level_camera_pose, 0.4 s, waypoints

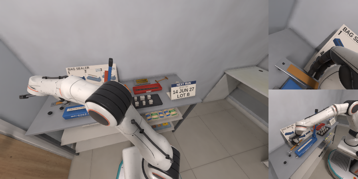R -504 536 438, -2 100 1, -34 -1 94, 31, tips 21 41 176, 34 93 178, 8 94 177, -14 60 79, -31 59 72. Base. Camera 1462, 0 69 72, 100 0 0
R374634359498600501466499594031t500500500i500500500m500500500r500500500l500500500 B500500500

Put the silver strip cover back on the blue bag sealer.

R396635355500600500477500597016t502517495i499491498m500492497l501500501 B500500499
